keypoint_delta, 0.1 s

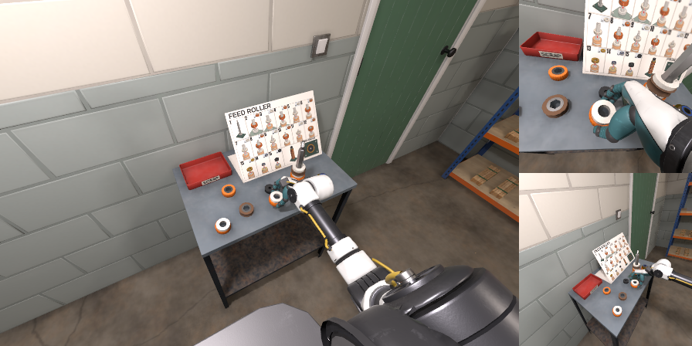R 67 700 526, -42 90 -6, -13 1 99, 49, tips 15 14 124, 25 78 125, 6 78 125, -10 43 56, -22 42 51. Base. Head -26 46. Camera 753, 0 73 68, 100 0 0

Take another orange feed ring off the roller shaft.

R500525499497501517502501488t504545484i496474493m500477492r500500500l500500500 B500500500
